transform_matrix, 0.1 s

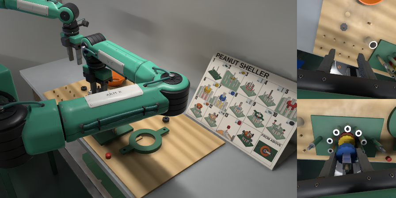R 489 -33 147, 0 0 -100, 5 -100 0, 45. L 569 223 190, 0 -1 -100, 1 -100 1, 51. Camera -71 -777 723, 63 55 -54, 66 -75 1
right matrix: 0.999 0.051 0.001 0.489 0.051 -0.999 0.003 -0.033 0.001 -0.003 -1.000 0.147; gripper: 0.045
left matrix: 1.000 0.007 -0.003 0.569 0.007 -1.000 -0.008 0.223 -0.003 0.008 -1.000 0.190; gripper: 0.051

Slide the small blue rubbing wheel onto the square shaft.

right matrix: 0.999 0.052 0.002 0.489 0.052 -0.999 0.003 -0.034 0.002 -0.003 -1.000 0.142; gripper: 0.039
